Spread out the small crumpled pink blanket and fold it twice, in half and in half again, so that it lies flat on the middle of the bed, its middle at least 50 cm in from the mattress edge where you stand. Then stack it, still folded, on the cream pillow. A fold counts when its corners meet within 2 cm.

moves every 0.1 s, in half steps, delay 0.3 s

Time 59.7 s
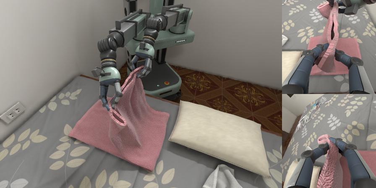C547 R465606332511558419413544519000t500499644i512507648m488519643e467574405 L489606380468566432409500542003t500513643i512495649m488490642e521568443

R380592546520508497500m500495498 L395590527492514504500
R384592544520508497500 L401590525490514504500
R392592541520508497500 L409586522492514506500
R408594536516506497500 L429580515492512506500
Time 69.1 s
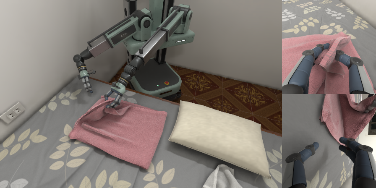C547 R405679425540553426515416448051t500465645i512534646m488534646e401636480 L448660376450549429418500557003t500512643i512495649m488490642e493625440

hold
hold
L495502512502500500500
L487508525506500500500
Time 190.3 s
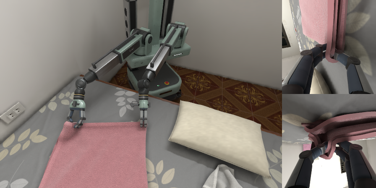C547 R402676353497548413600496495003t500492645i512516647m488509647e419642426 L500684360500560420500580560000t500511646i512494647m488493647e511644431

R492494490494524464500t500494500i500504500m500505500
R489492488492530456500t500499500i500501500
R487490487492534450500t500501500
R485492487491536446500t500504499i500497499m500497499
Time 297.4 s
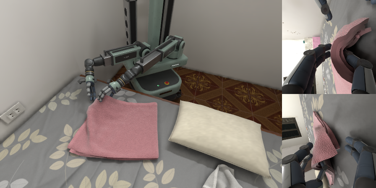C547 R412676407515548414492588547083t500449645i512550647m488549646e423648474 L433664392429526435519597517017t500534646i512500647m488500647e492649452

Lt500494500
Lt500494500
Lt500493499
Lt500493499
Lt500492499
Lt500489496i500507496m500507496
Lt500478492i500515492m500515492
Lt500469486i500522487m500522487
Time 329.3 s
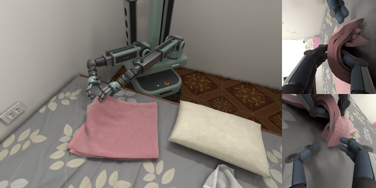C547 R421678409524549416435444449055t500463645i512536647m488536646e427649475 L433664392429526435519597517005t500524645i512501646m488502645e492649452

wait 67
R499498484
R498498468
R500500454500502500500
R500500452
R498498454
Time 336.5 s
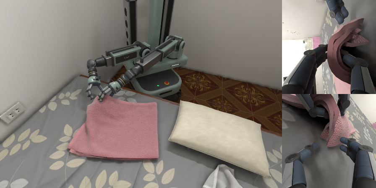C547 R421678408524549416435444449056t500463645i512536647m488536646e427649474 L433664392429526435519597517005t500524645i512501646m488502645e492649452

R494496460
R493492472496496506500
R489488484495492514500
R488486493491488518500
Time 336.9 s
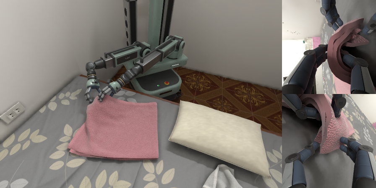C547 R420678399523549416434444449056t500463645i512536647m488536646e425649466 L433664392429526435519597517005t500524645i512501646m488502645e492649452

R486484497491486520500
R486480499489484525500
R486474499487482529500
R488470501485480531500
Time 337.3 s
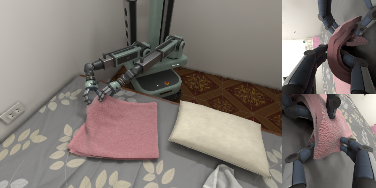C547 R418677396524548415441438448056t500463645i512536647m488536646e423648464 L433664392429526435519597517005t500524645i512501646m488502645e492649452

R490468500484478533500t500501500i500499500m500499500
R492466502482478535500
R494464504480478537500
R496464506480478537500t500504500i500497500m500497500
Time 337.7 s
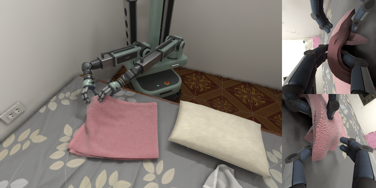C547 R416673396525546415456427448056t500463645i512536647m488536646e420647464 L433664392429525435519597517005t500524645i512501646m488502645e492649452

R498466506480478537500t500503500m500497500
R500468506480480535500t500504500
R502470506479482531500t500503500i500496500m500496500
R502472508481484529500t500503500m500498500
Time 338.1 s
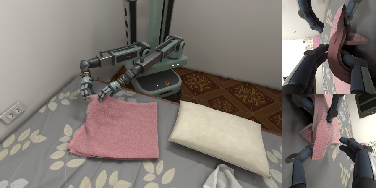C547 R415668397527542413479414452054t500464646i512535647m488535647e418644465 L433664392429525435519597517005t500524645i512501646m488502645e492649452

R502474508481486527500m500497500
R500482506487490519500t500504499i500497499m500497499
Rt500501500i500499500m500499500
Rt500499500
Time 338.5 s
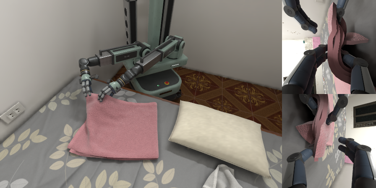C547 R415662398530536412504407463045t500468646i512531647m488531647e417642467 L433664392429525435519597517005t500524645i512501646m488502645e492649452

R502496500i500501500
Rt500499500
hold
R502498500
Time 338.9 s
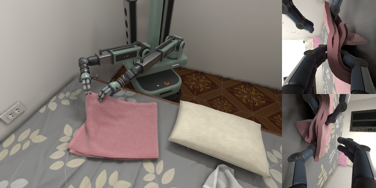C547 R415661399530534411511406468043t500470645i512529647m488530646e417642467 L433664392429526435519597517005t500524645i512501646m488502645e492649452

hold
R502500500
hold
hold
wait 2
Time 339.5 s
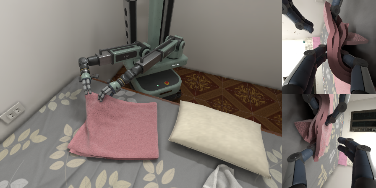C547 R415661399531534411511406468044t500469645i512530647m488530647e417642467 L433664392429526435519597517005t500524645i512501646m488502645e492649452

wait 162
Rt500501500
R500500502498500500500t500504499i500497499m500497499
R500502502t500505500i500495500m500495500
R500504504t500505500
R500502502498500498500t500504501i500496501m500496501
R500502502496500498500t500504500i500496500m500496500
R500502502t500505500i500495500m500495500
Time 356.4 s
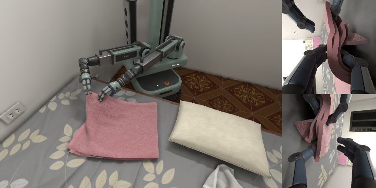C547 R415661399531534411511406468038t500472645i512527646m488527646e417643468 L433664392429526435519597517005t500524645i512501646m488502645e492649452

R500502504t500506500i500495500m500495500
R500502504498500500500t500505500i500495500m500495500
R502502502496500498500t500505500i500495500m500495500
R502500502t500505500i500495500m500495500
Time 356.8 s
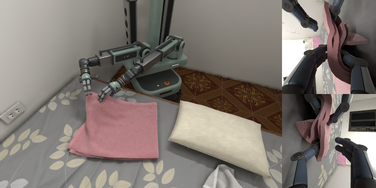C547 R415662399531532410510405470027t500478646i512522647m488522647e416645469 L433664392429526435519597517005t500524645i512501646m488502645e492649452

R502500502496500498500t500505500i500495500m500495500
R500500502496500500500t500505500i500495500m500495500
R500500502496500500500t500505500i500495500m500495500
Rt500505500i500495500m500495500
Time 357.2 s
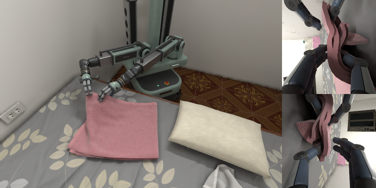C547 R415663400531530410509405472017t500483646i512517647m488517647e417646469 L433664392429526435519597517005t500524645i512501646m488502645e492649452

R502496502t500505500i500495500m500495500
R504486502498500500500t500506500i500495500m500495500
R504476502498500498500t500506500i500494500m500494500
R506468500496500498500t500503499i500493499m500493499
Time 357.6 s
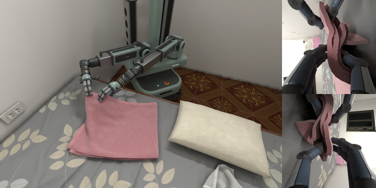C547 R415663400531528409509404474007t500488646i512512647m488512647e416647470 L433664392429526435519597517005t500524645i512501646m488502645e492649452

R506466500i500492499m500492499
R506466500496500500500i500491498m500491498
R504466502496500498500i500491498m500491498
R502474502t500508497i500495498m500494498
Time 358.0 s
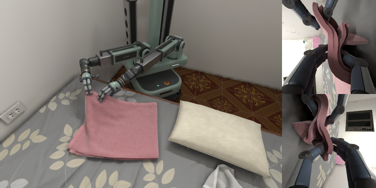C547 R416659400531526409508403475005t500488647i512509648m488510648e417645470 L433664392429525435519597517005t500524645i512501646m488502645e492649452

Rt500513495i500494496m500492496
Rt500517493i500491495m500490495
Rt500518493m500489495
L504500498
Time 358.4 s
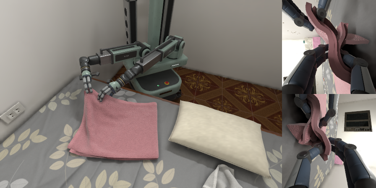C547 R416655400532525408507403477004t500485648i512505648m488507648e418642470 L433664392429525435518597517005t500524645i512501646m488503645e492649452

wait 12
R498506500 L504510500
R498518500 L504518498502500498500
R500526500500498500500 L504526498502500496500
R500528500 L504526498504500496500
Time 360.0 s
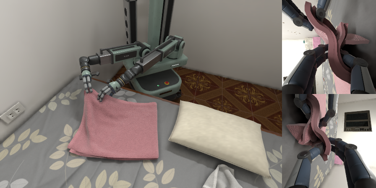C547 R416655400532524408507403477003t500486648i512505647m488507648e418643470 L433664392429525435518597517005t500524645i512500646m488503645e492649452

R498528498 L504526498
R498528498500498502500 L504524498502500496500t500473488i500520488m500518489
L504516498502500496500t500480492i500508493m500506494
R500508500500498500500 L502504498504500496500t500496498i500486500m500484501
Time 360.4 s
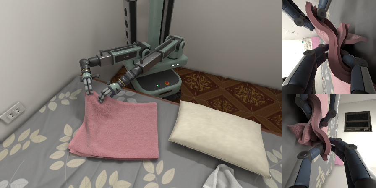C547 R416660400533524409508403477002t500486648i512505647m488507648e417647470 L433668392429527435520596519005t500524645i512501646m488503645e492652452

R502500500500496500500 L500496498504500496500t500507500i500471501m500474501
L500492496504500496500t500510501i500472501m500468502
L498490498t500512502i500474500m500473501
R502498500500498500500 L498490498502500496500t500508501i500489500m500486500
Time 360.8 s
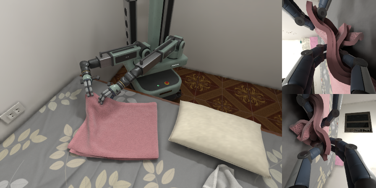C547 R416663399534524409508403477002t500487647i512506647m488507648e416649469 L433671392430530435522595521016t500523644i512490646m488491646e492652451

R502498500500496500500 L498490498504500496500t500505500i500497500m500496500
R504498500 L498490498t500499500m500501500
R510500500500496500500 L498492498504500498500
R516500499500496500500 L498492498502500498500t500496500
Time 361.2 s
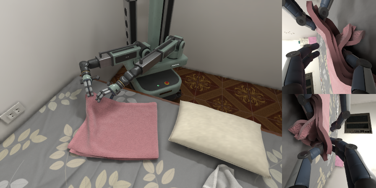C547 R416663399535524410509403477002t500487647i512506647m488507648e415649469 L433669391431533436524594522051t500535646i512468647m488467647e491650450

R522502499500494500500 L498494498502500498500t500497499
R524502497500494500500 Lt500497499
R524502497500494500500
R524500497500494500500
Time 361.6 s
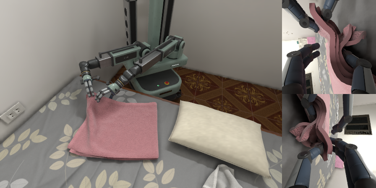C547 R418663399538524411509403477002t500487647i512506647m488507648e416649468 L433669391431535436526594524047t500533646i512469647m488469647e490648449

R520502499500494502500
R518504499 Lt500499500
R516506499500496500500
R516506499
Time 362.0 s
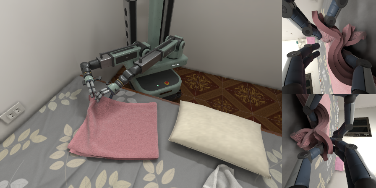C547 R422664399540524412510403478002t500487647i512506647m488507648e417650468 L432669391431535437526594524046t500532645i512469647m488469647e490648449

hold
hold
hold
hold
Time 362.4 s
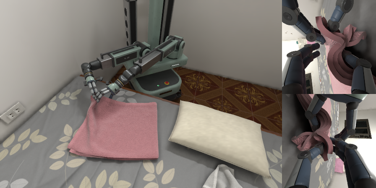C547 R425665399542524413510403478002t500487647i512506647m488507648e419651467 L432669391431535437526594524046t500532645i512469647m488469647e490648449

R490496502500502500500 Lt500500501
R480494505500504500500
R472492507500506500500
R470492507500508500500 L502498500t500494500i500505500m500505500
R468492508500508502500 L502500500
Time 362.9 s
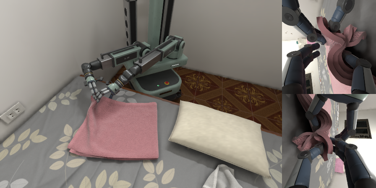C547 R424665399542524412510403478002t500487647i512506647m488507648e418651468 L432669391431535437526594524046t500532646i512469647m488469647e490648449

R470494505500508502500 L504502502498500502500t500493499i500505500m500505500
R476498505502508502500 L504504502496500504500t500493499i500505500m500505500
R484502503504508502500 L504506504t500494499i500505500m500505500
R488506503504506502500 L504506502496500504500t500495500i500505500m500505500
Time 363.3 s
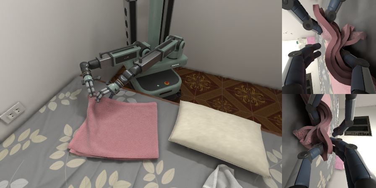C547 R418664400538524411509403477002t500487647i512506647m488507648e416650469 L433669391431535437526594524037t500527646i512473647m488473647e490648449

R490508502504506502500 L504504502t500495500i500505500m500505500
R492508502504504502500 L504504502496500504500t500495500i500505500m500505500
R498506502504502502500 L504504502t500495500i500505500m500505500
R500506500504500502500 L504506502496500504500t500495500i500505500m500505500
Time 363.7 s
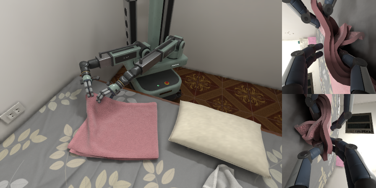C547 R415665401534526410509404475002t500487647i512506647m488507648e415650470 L433670391430532436524595522027t500522646i512478647m488478647e491650450

R500504500504500502500 L504506502t500494500i500505500m500505500
R500504500504500502500 Lt500494500i500505500m500505500
R500502500504500502500t500516493i500491496m500490495 L502498502t500494500i500505500m500505500
R502496498504500502500t500506496i500500498m500499497 L502490502498500502500t500493500i500506500m500505500
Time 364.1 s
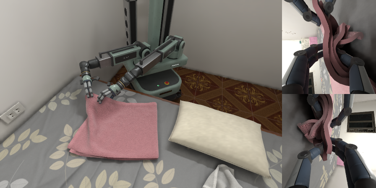C547 R415667401533529410510404473002t500487647i512506647m488507648e415650470 L433671392430530435522595520017t500518646i512483647m488483647e492652451

R502488498t500489498i500517500m500516499 L502482502t500493499i500507499m500506499
R502482498504502502500t500477498i500528499m500527499 L502476502498500502500t500497499i500507499m500507499
R502480498t500475499i500528500m500529500 L500474502498500502500i500508499m500507499
R504480496t500483500m500519500 L500472502498500504500i500508499m500507499
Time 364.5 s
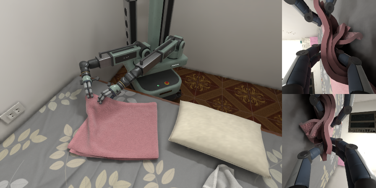C547 R415667401532531411511405470006t500486646i512509647m488509647e415649469 L434670392430528435521596519010t500513647i512486648m488487648e492653451

R504482496502502500500t500493500i500509500m500508500 L500472502i500509499m500508499
R504480496502502502500t500499500i500503500 L502472500498500502500i500509498m500508499
R504482498504502500500 L502474500498500502500i500510498m500509499
R504494496508504494500 L502480500i500505498m500507498
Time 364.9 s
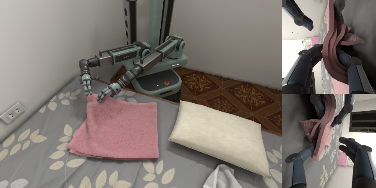C547 R415664400531533411511406469056t500463646i512536647m488536647e416646469 L434666392429527435520596518009t500516648i512490649m488490648e492650452

R504508494511508485500 Lt500483493i500513494m500512494
R504518492515512479500 Lt500471486i500521489m500519489
R502522492515512477500 Lt500464480i500527485m500525485
R502524494515514477500 Lt500466481
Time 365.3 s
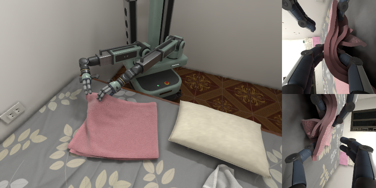C547 R415663399530536412507407465056t500463646i512536647m488536647e417644468 L434663392429526434519597518008t500518648i512492649m488493648e493648452

R502526494517514477500
R506528492521518469500 Lm500524487
R508532492524524461500
R510534492526530457500
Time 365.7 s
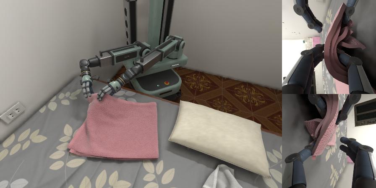C547 R415668398528540413491410456056t500463646i512536647m488536647e418645467 L434663392429526434519597517005t500515647i512493648m488494647e493648452

R510534492524530457500
R514530495520526461500
R518524499515522469500
R522520501513520473500
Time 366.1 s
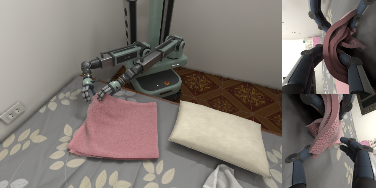C547 R417674397525546415463423448056t500463646i512536647m488536647e421647464 L434663392429526434519597517005t500516647i512493648m488494647e493648452

R522516503509516478500
R516510501507512486500
hold
R504500500502502498500
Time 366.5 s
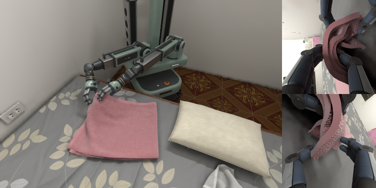C547 R420678397523548415444436448056t500463646i512536647m488536647e425649464 L434663392429526434519597517005t500515647i512493648m488494647e493648452

hold
hold
hold
hold
hold
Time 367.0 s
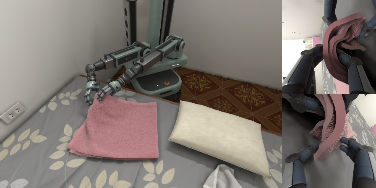C547 R421679397523549416440438448056t500463646i512536647m488536647e426650465 L434663392429526434519597517005t500515647i512493648m488494647e493648452

R500496500500500498500t500497500i500503500m500503500 L500498502508498508500
Rt500485500i500515500m500515500 L500498502517494517500
R500496500502502496500t500484500i500515500m500516500 L500498500525490525500
R500498498 L502498500532488531500
R500498498502502496500 L502498500534488532500
R498498498 L502498500536488532500
R498496498502500496500 L502496500536488532500i500525486
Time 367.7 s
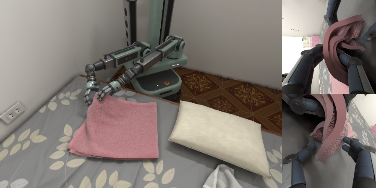C547 R420679397523549416439440448081t500450646i512548647m488548647e425650464 L434663392429525434508596528005t500515647i512494648m488494647e493648452

R498496500502500496500i500501500 L500496500536490532500
R500496500504502496500 L500496500532490531500
R500498500 L500498500529490529500
R498498498502502498500 L502498502525492523500
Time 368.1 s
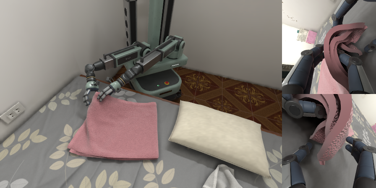C547 R420679396524549416438442448087t500447646i512551647m488552647e424650464 L434663392429525435488588547004t500515647i512494648m488494647e493648452

R498498498502502496500 L502498502521494519500
L502496502513496513500
hold
hold
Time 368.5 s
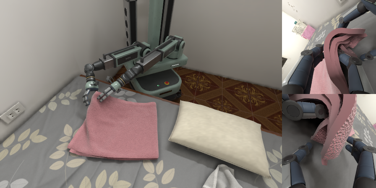C547 R420679396524550417436444448088t500447646i512552647m488552647e424649463 L434663392428525435473575560004t500515647i512494648m488494647e493648452

L500498500
hold
hold
R508492504490500498500
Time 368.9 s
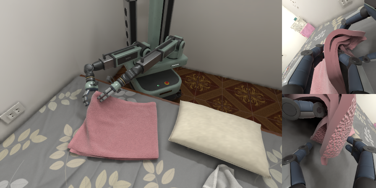C547 R419679396524550417435445448088t500447646i512552647m488552647e424649463 L434663392428525435469572562004t500515647i512494648m488494647e493649452

R516486509480500495500
R523484513472500493500
R525484515470500491500
R525484513470500491500
R524482509472500491500
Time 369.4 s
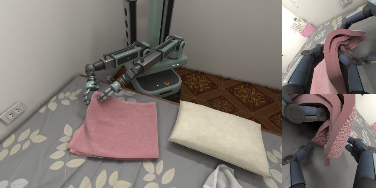C547 R422677397525542413434442453088t500447646i512552647m488552647e426652466 L434663392428525435469572562004t500515647i512494648m488494647e493649452

R520484493478500495500
R513486473486500497500
R506488458492500498500
R502488454494498498500
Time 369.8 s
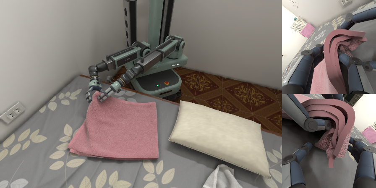C547 R425675399526527407431438462088t500447646i512552647m488552647e428656470 L434663392428525435469572562004t500515647i512494648m488494647e493649452

R490488466494498504500
R481488483494498510500
R472486493495498514500
R468486498495496518500t500506500i500495500m500495500 L502498500500500498500
